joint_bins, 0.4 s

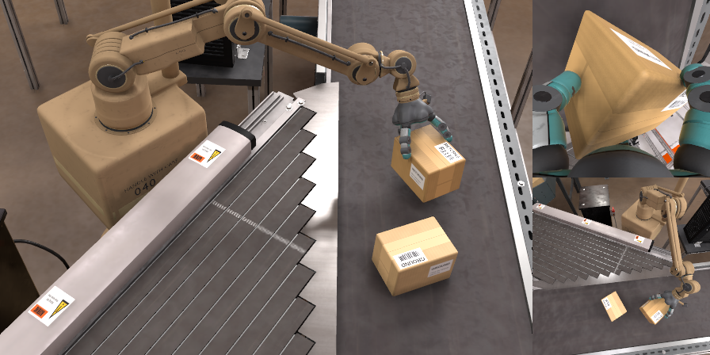R joints -50 69 116 -33 75 69, 635 537 110, 57 -14 -81, 78 -20 59, 119, tips 0 -58 123, 66 38 120, -66 38 120. Torso joints 180. Camera 1344 -604 1417, -51 43 -75, 65 76 -1

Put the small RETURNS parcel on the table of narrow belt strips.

132 107 147 126 124 122 200 128 128 128 128 129 128 128 128 128 128
